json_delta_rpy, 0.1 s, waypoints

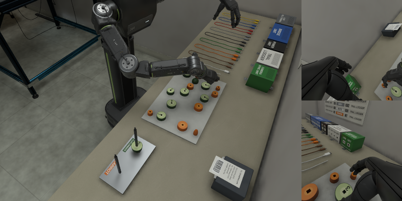R 587 49 80, -28 37 -88, 81 59 -1, 67, tips 13 -1 105, 20 79 106, 6 79 105, -8 34 55, -18 33 50. L 566 109 371, 0 0 -100, -100 0 0, 81, tips 13 10 103, 18 -89 104, 3 -90 105, -11 -90 102, -24 -88 86. Base. Camera 951 -752 828, -47 47 -75, 71 70 0

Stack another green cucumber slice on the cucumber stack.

{"right": {"position": {"x": 0.2, "y": 7.4, "z": -28.7}, "rotation": {"roll": 0.3, "pitch": -0.4, "yaw": 1.1}, "grip": 0.82, "thumb": {"thumb_x": 0.0, "thumb_y": -0.3, "thumb_z": 0.0}, "index": {"index_x": 0.0, "index_y": -0.3, "index_z": 0.0}, "middle": {"middle_x": 0.0, "middle_y": -0.2, "middle_z": 0.0}, "ring": {"ring_x": 0.0, "ring_y": 0.0, "ring_z": 0.1}, "little": {"little_x": 0.4, "little_y": 0.0, "little_z": -0.8}}, "left": {"position": {"x": -0.2, "y": -0.6, "z": 0.1}}, "base": {"forward": 0.3, "left": 0.0, "turn_left": 0.0}}
